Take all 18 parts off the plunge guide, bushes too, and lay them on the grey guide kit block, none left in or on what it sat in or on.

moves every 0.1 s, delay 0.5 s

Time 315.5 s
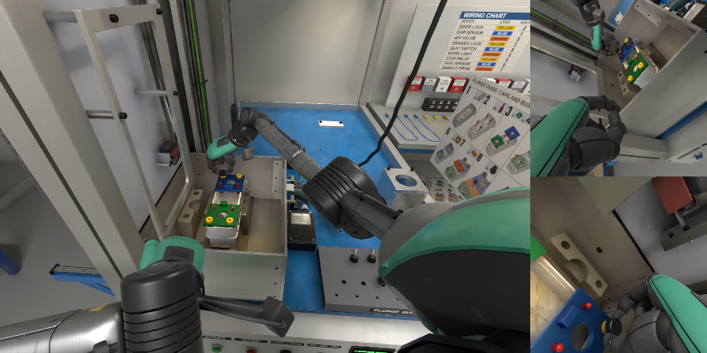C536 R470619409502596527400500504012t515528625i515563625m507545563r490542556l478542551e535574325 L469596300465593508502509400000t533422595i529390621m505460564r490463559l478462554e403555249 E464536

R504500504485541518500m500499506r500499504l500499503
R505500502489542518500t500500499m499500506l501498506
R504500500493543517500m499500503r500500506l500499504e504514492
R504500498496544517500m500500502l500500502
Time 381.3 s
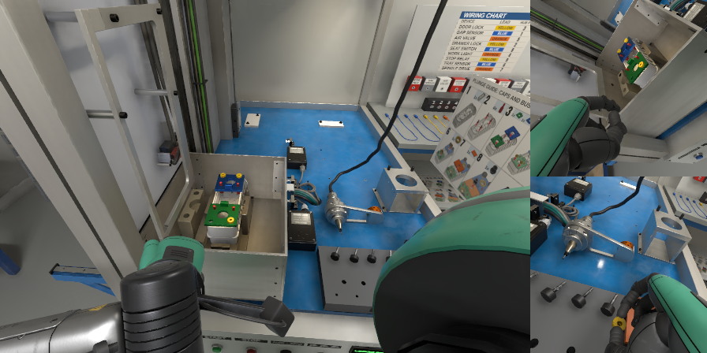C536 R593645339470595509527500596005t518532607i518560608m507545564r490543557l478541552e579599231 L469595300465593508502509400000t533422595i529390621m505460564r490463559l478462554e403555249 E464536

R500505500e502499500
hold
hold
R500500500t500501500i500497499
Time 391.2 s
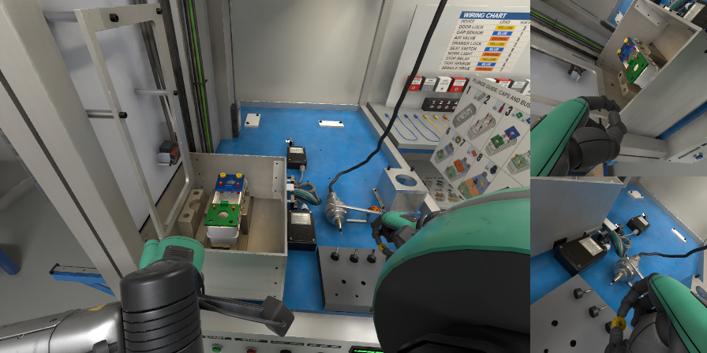C536 R576627336494600501487498599006t518532606i518560608m507545565r490543558l478541552e589590229 L469595300465593508502509400000t533422595i529390621m505460564r490463559l478462554e403555249 E464536

R527518486499515498500e499492490
R519516490499511498500t500502499i500496499m500500501e503492493
R512515494500506498500t500501499i500497499m500500502r500499501l501500501e501496497
R508516496500503499500r500499502l501499502
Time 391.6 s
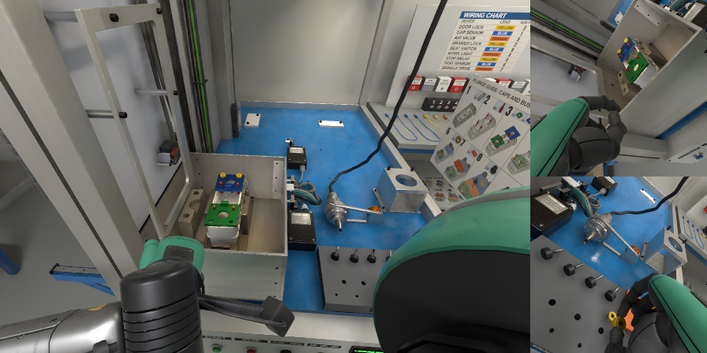C536 R593636327497600501515500599005t518532606i518560608m507545564r490543558l478541552e580591219 L469595300465593508502509400000t533422595i529390621m505460564r490463559l478462554e403555249 E464536

R504517498i501496498m500499502
R501517499e502500502
R500516500
R500514500
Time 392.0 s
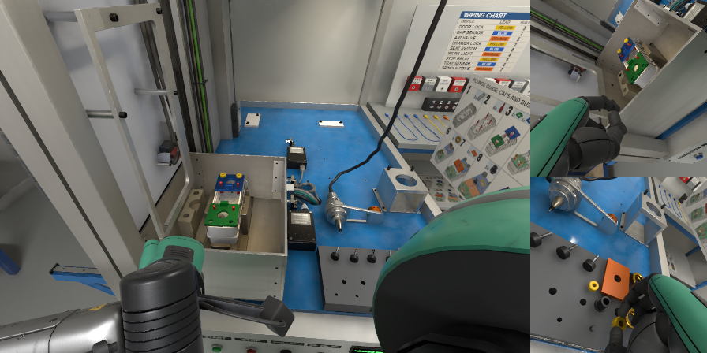C536 R602644322500600500532500595006t518532607i518560608m507545565r490542558l478541552e580588216 L469595300465593508502509400000t533422595i529390621m505460564r490463559l478462554e403555249 E464536

R499508500
R499502500
R500500500
hold
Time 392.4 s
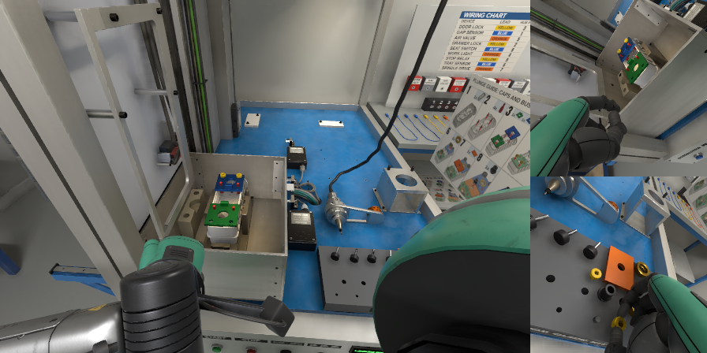C536 R604651321500600500533500594005t518532607i518560608m507544567r490542560l479540554e580588216 L469595300465593508502509400000t533422595i529390621m505460564r490463559l478462554e403555249 E464536

hold
hold
R500499500i500498499
Rt499500500i500499500
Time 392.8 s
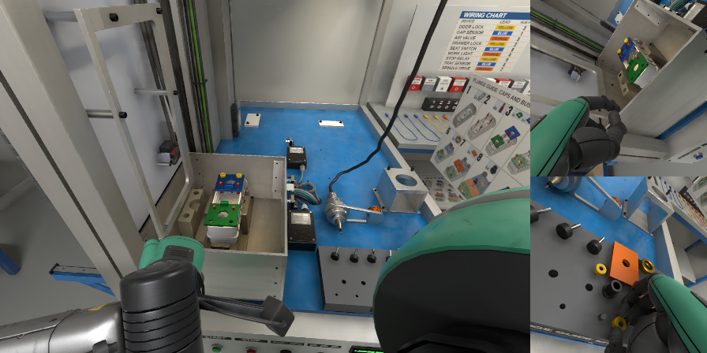C536 R603653321500600500533500594005t518532607i518560608m507544567r490542560l479540554e580589217 L469595300465593508502509400000t533422595i529390621m505460564r490463559l478462554e403555249 E464536

R500498500t500499500i500501500
R500496500t500498500i500502500
R500490500t500497501i500503500
R499482500500499500500t500495501i499506500m500500502r500500502l500500502
R494474503500497500500t500497500m500500505l500500503
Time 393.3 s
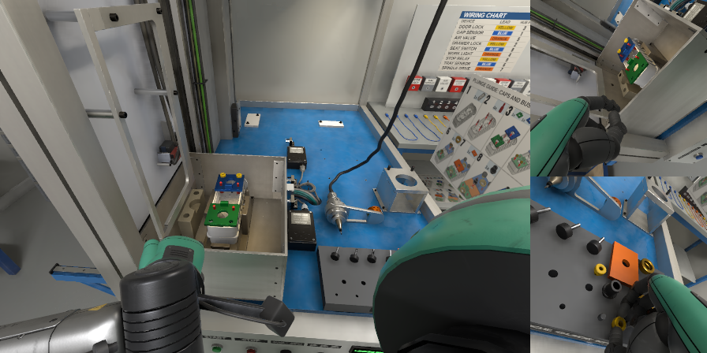C536 R603653321500600500533500594005t518532607i518560608m507544567r490542560l479540554e580589217 L469595300465593508502509400000t533422595i529390621m505460564r490463559l478462554e403555249 E464536

R487469507500494501500m499500505r500500503
R477471512500489502500m499500504
R467476517500484502500r500500502l500500502
R463478519501482502500m500500502r500500502
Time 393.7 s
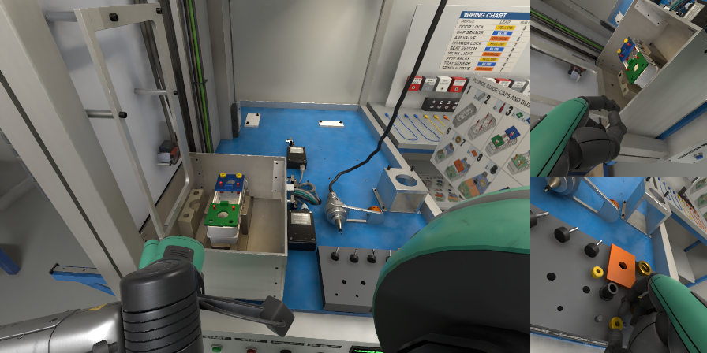C536 R603649321500600500532500595010t518528607i518564608m507544568r490541560l479540555e581588216 L469595300465593508502509400000t533422595i529390621m505460564r490463559l478462554e403555249 E464536

R462479520501482503500
R462479520501482503500r500499501e515503523
R461479520501481502500r500499501l501499501e502518527
R462479520501481502500e498522531
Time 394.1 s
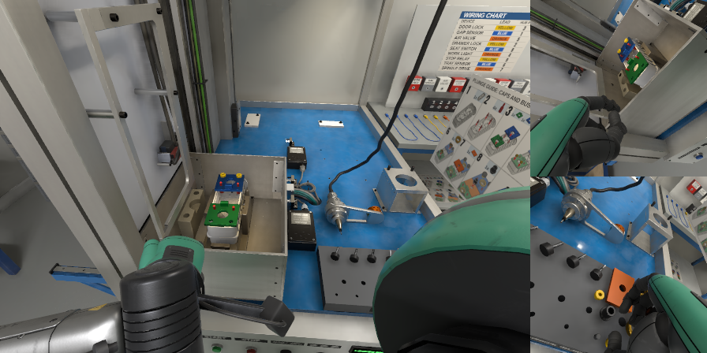C536 R592636327498600500514500599014t518527607i517567608m506543573r490541564l478540558e587584218 L469595300465593508502509400000t533422595i529390621m505460564r490463559l478462554e403555249 E464536

R461478520501481503500e506513535
R461478520500482503500
R462478520500482503500
R463478520501482503500
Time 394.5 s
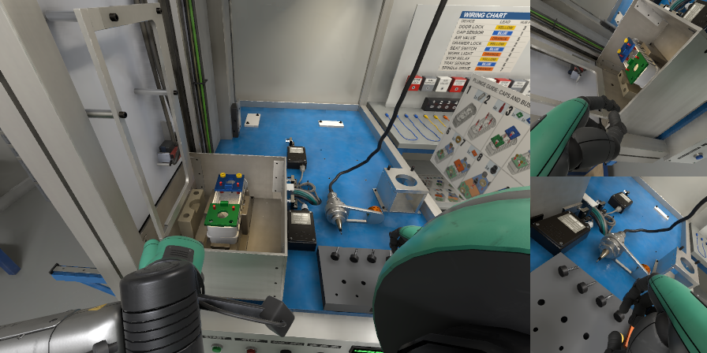C536 R577628335495600501489499599014t518527607i517567608m506543574r490541565l478540559e592586228 L469595300465593508502509400000t533422595i529390621m505460564r490463559l478462554e403555249 E464536

R462479520501482503500
R462480520501481502500
R462481519501482502500
R461484520501482503500
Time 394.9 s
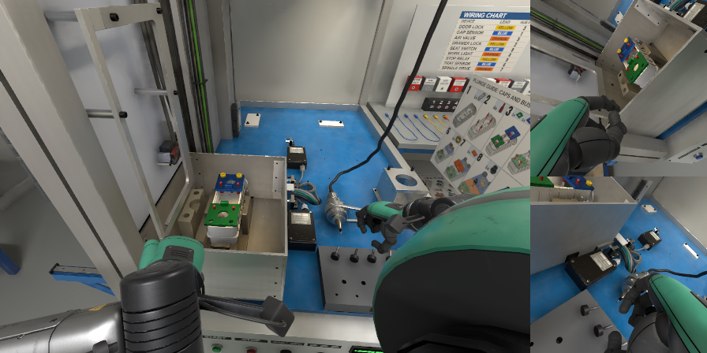C536 R560618344492600500462497592014t518527607i517567608m506543574r490540566l479539559e597590244 L469595300465593508502509400000t533422595i529390621m505460564r490463559l478462554e403555249 E464536

R459488521500482503500
R458493522500482503500
R457496523500482503500
R456498525501486501500
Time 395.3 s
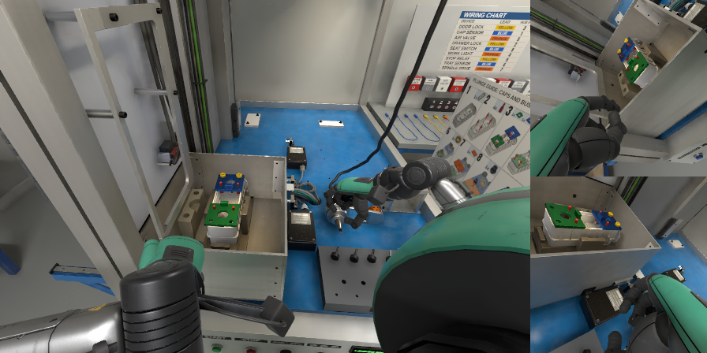C536 R543610353489599498438495578014t518527607i517567608m506543574r490540566l479539559e601587265 L469595300465593508502509400000t533422595i529390621m505460564r490463559l478462554e403555249 E464536

R456499527503491499500
R457500530506497497500
R458501532508502495500
R458503533509504494500
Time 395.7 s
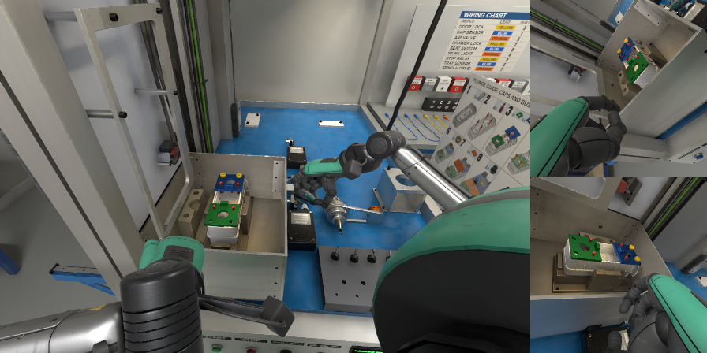C536 R525606363487599493419493558014t518527607i517567608m506543574r490540566l479539559e599580288 L469595300465593508502509400000t533422595i529390621m505460564r490463559l478462554e403555249 E464536

R457506533509504494500
R456510533509504494500
R456513532509504493500
R458514530509504493500
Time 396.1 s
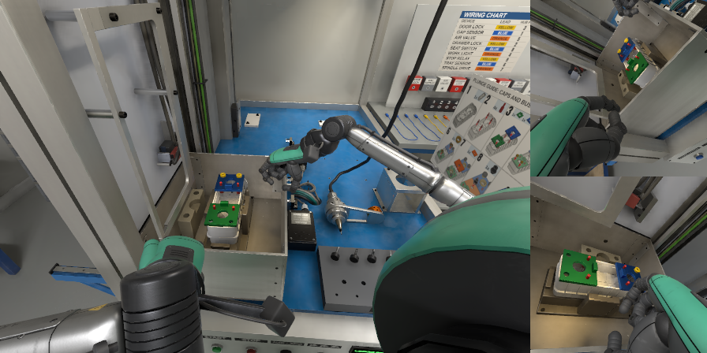C536 R508607376494600499415495552014t518527607i517567608m506543574r490540566l479539559e590573307 L469595300465593508502509400000t533422595i529390621m505460564r490463559l478462554e403555249 E464536

R460514528509503494500
R466512524508503495500
R472510519507502495500
R478508514505502496500
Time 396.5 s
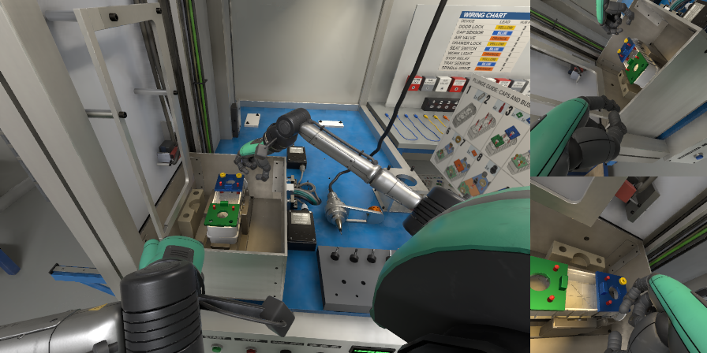C536 R489612393506599511418499557014t518527607i517567608m506543574r490540566l479539559e569578318 L469595300465593508502509400000t533422595i529390621m505460564r490463559l478462554e403555249 E464536

R484506509504501498500
R491503504
R496501500501500500500
hold
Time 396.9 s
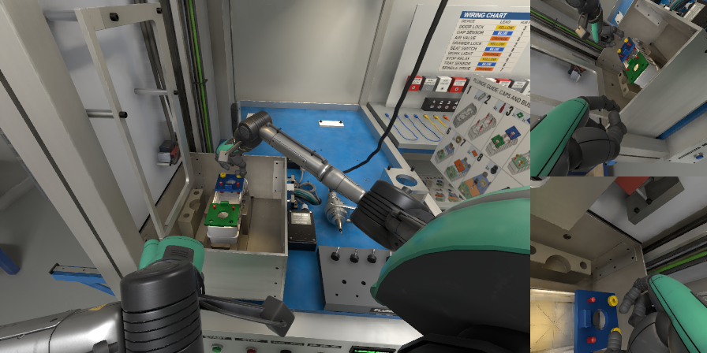C536 R478616403515597519420501560014t518527607i517567608m506543574r490540566l479539559e550579323 L469595300465593508502509400000t533422595i529390621m505460564r490463559l478462554e403555249 E464536

hold
R496505504
R493510509
R493512509
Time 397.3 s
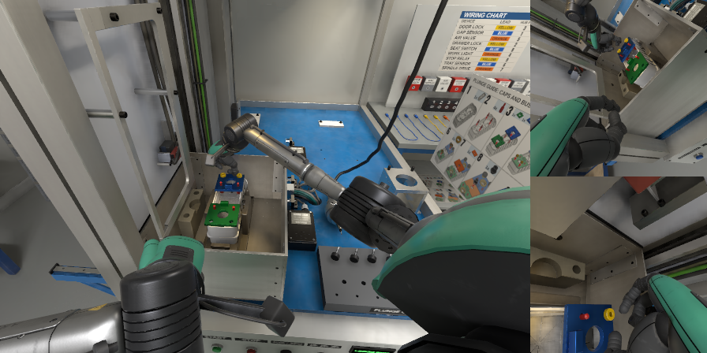C536 R474618406517596522420501561014t518527607i517567608m506543574r490540566l479539559e545578323 L469595300465593508502509400000t533422595i529390621m505460564r490463559l478462554e403555249 E464536

R495511507
R497511505501500501500
R499509503
R500506501
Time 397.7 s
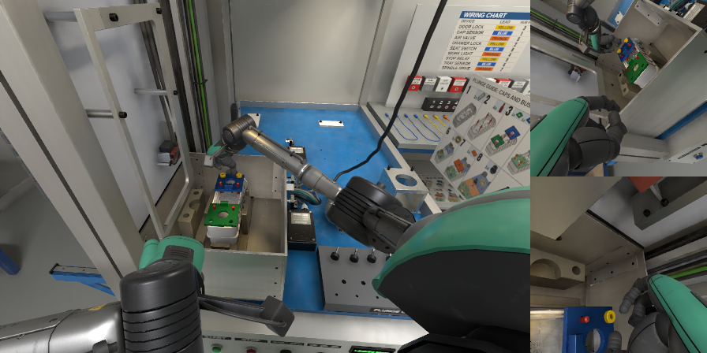C536 R473620408517596522420500561014t518527607i517567608m506543574r490540566l479539559e542578324 L469595300465593508502509400000t533422595i529390621m505460564r490463559l478462554e403555249 E464536

hold
hold
Rt500503500i500497500
Rt500505500i501495500
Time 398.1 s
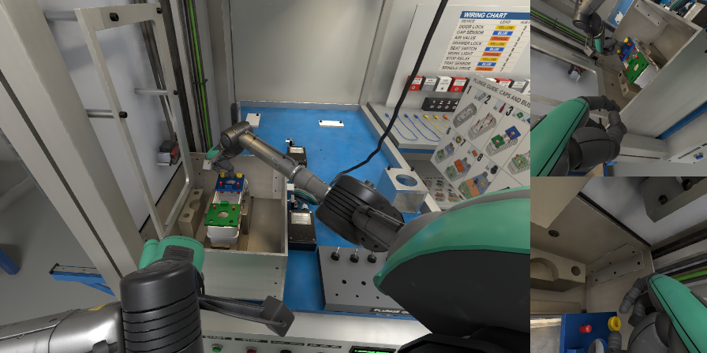C536 R471625411516596522420500561014t518527607i517567608m506543574r490540566l479539559e538578323 L469595300465593508502509400000t533422595i529390621m505460564r490463559l478462554e403555249 E464536

Ri501495500
Ri501495500
Rt500497500i501495500
Rt500497499i500495500
Rt500500499i500499499
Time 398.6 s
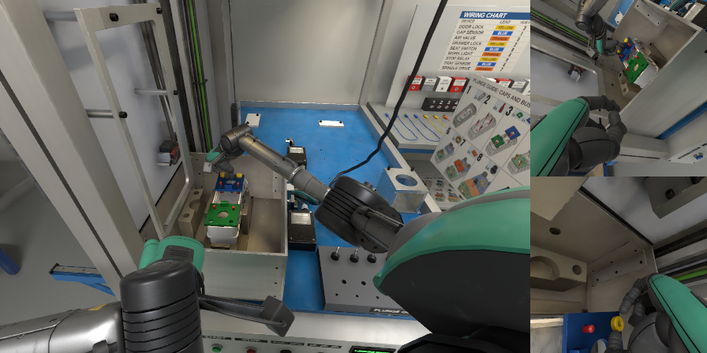C536 R471625411516596522420499561010t518529607i518565608m506543574r490540566l479539559e538578323 L469595300465593508502509400000t533422595i529390621m505460564r490463559l478462554e403555249 E464536

Rt500504498i500498498m500500498r500500499l500500499
Rm500500497r500500497l500500497
Rt500504499i500496499m500500497l501500497
Rm500500497r500500497
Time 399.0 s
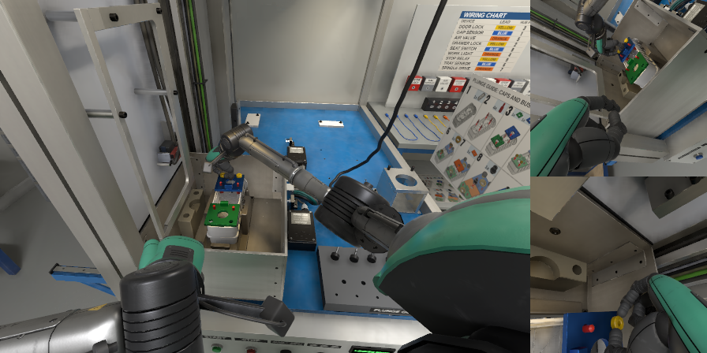C536 R471625411516596522420499561008t518529607i519559608m506543574r490540566l479539559e538578323 L469595300465593508502509400000t533422595i529390621m505460564r490463559l478462554e403555249 E464536

Ri501495498m500500497r500500497l501501498
Rm500500497l500500498
R500499500i501496498m500500497r500500497l500500498
R500497500
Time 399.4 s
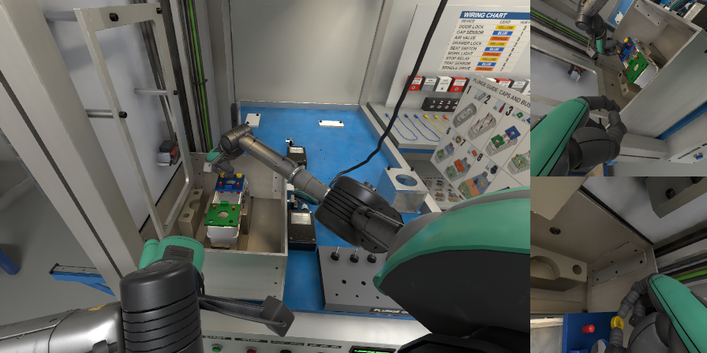C536 R471625411516596522420499561005t518532606i518559608m506543572r490540563l479539557e538578323 L469595300465593508502509400000t533422595i529390621m505460564r490463559l478462554e403555249 E464536

R500493500m500500497r500501498l500501498
R500489500
R501487499
R506486495498498500500m500501499r499501499l500501499
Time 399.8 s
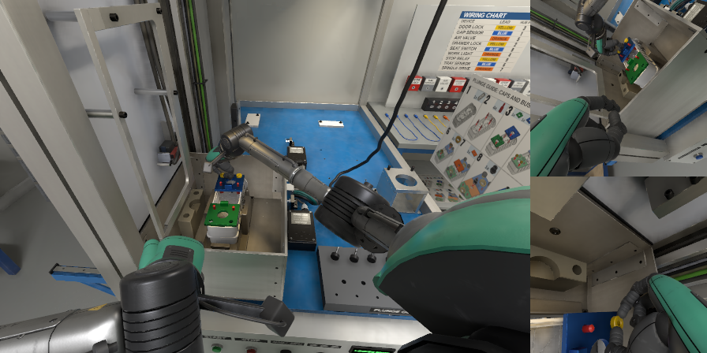C536 R471625411516596522420499561004t518532606i518559608m506543567r490540560l479539554e538578323 L469595300465593508502509400000t533422595i529390621m505460564r490463559l478462554e403555249 E464536

R512485490496496501500
R522485482493494502500
R531486474490493503500
R537485469487491504500
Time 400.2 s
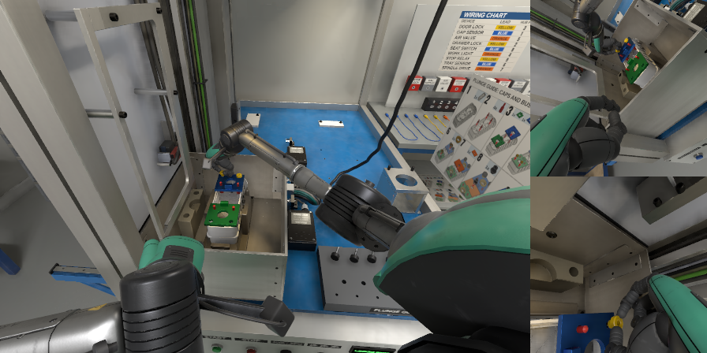C536 R471621410516596523420499560004t518532606i518559608m506543565r490541558l479540553e539577324 L469595300465593508502509400000t533422595i529390621m505460564r490463559l478462554e403555249 E464536

R539484468486490504500i501495497
R539484467486489504500
R539486466486489504500
R540489466486489503500
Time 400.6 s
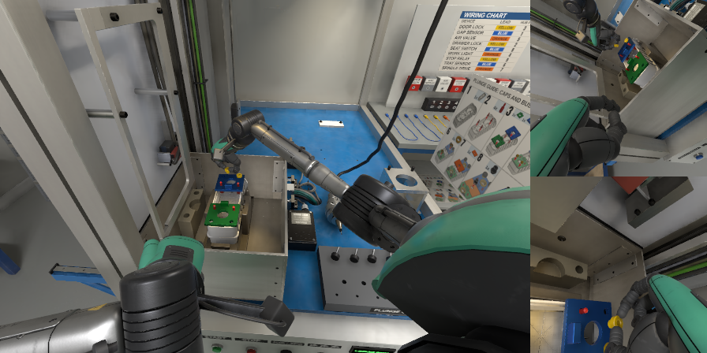C536 R481614401511599513415503552005t518532606i518559608m506544564r490542558l478541552e551578323 L469595300465593508502509400000t533422595i529390621m505460564r490463559l478462554e403555249 E464536

R541493466485489502500
R541496466485489501500
R541499467486490501500
R543501469489495501500
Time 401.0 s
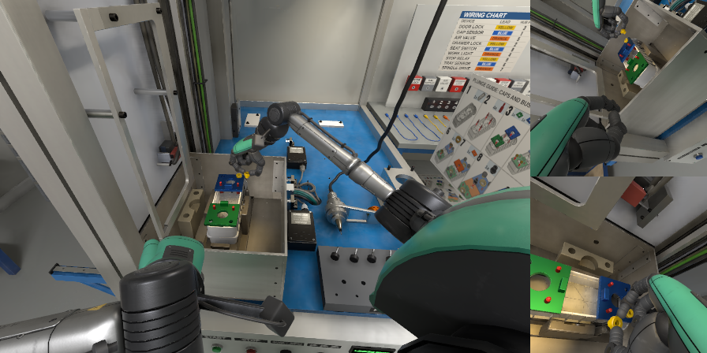C536 R496608387504600497408505540005t518532607i519559608m506544564r490542558l478541552e568577319 L469595300465593508502509400000t533422595i529390621m505460564r490463559l478462554e403555249 E464536

R543501472494501500500
R539501477499506500500e536492470
R535501482502510500500e528503466
R535502484503513499500e520515461
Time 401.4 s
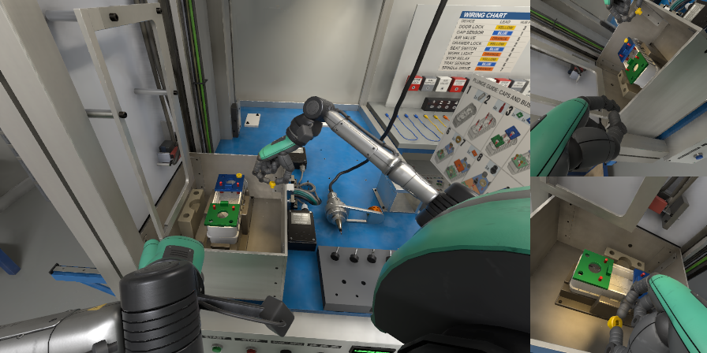C536 R513606372503598479403509523005t518532607i519559608m506544564r490542558l478541552e582574313 L469595300465593508502509400000t533422595i529390621m505460564r490463559l478462554e403555249 E464536

R539506483504515497500
R544511482505517496500
R547515481504518495500
R546516481504518494500
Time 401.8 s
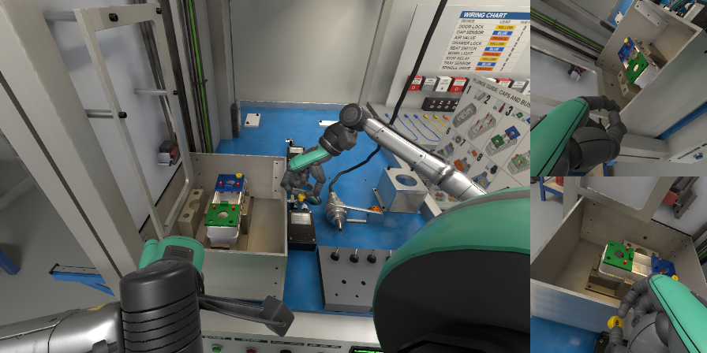C536 R529606361501597477405508530005t518532607i519559608m506544564r490542558l478541552e597572299 L469595300465593508502509400000t533422595i529390621m505460564r490463559l478462554e403555249 E464536

R545518481504518493500
R545519481504518493500
R545520481504517494500
R545520481505517494500
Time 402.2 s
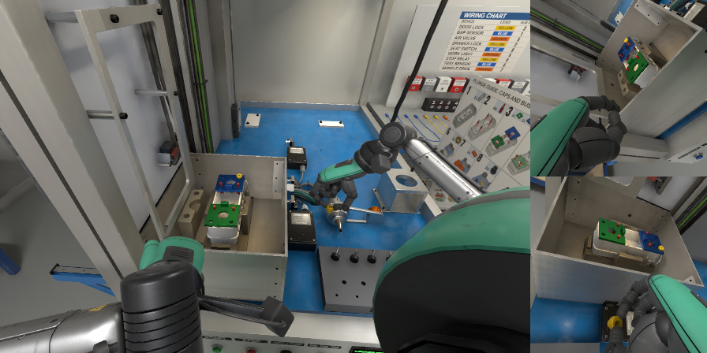C536 R547611354500599484416509553005t518532607i519559608m506544564r490542558l478541552e602583278 L469596300465593508502509400000t533422595i529390621m505460564r490463559l478462554e403555249 E464536

R545520481505518493500
R545519481504518494500
R544519481504517494500
R544519481505517494500
